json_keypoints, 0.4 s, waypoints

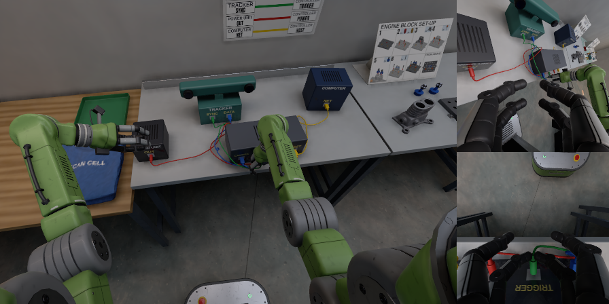R 551 -195 895, 3 -1 -100, -6 100 -1, 59, tips 18 -38 147, 18 38 147, -18 9 143, -18 -9 144. L 555 211 1120, 32 -71 -63, -23 -70 67, 20, tips 18 18 147, 18 -18 146, -18 -18 147, -18 18 147. Base. Head -6 55. Camera 103 -7 1667, 57 -6 -82, -11 -99 0
{"right": {"points": [547.4, -193.6, 1015.4, 553.7, -234.3, 895.9, 548.7, -155.3, 895.0], "thumb": [18.3, -37.7, 146.7], "index": [18.4, 37.5, 146.9], "middle": [-18.4, 8.6, 143.5], "ring": [-18.4, -8.7, 143.6]}, "left": {"points": [517.1, 295.9, 1195.4, 550.8, 197.1, 1133.0, 560.1, 225.1, 1106.4], "thumb": [18.4, 17.9, 147.0], "index": [18.4, -17.9, 146.1], "middle": [-18.4, -17.9, 146.6], "ring": [-18.4, 18.3, 146.8]}, "base": [0.0, 0.0, 0.000], "head": [-0.106, 0.958]}

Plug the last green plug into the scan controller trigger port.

{"right": {"points": [559.5, -193.0, 1019.2, 567.2, -233.4, 899.6, 562.9, -153.6, 899.0], "thumb": [18.3, -38.2, 147.0], "index": [18.4, 37.8, 147.0], "middle": [-18.4, -7.0, 135.7], "ring": [-18.4, 7.5, 135.1]}, "left": {"points": [517.9, 295.9, 1195.0, 551.5, 197.0, 1132.6, 560.8, 225.1, 1105.9], "thumb": [18.4, 17.8, 147.0], "index": [18.4, -18.0, 146.1], "middle": [-18.4, -17.8, 146.7], "ring": [-18.4, 18.0, 146.7]}, "head": [-0.106, 0.957]}
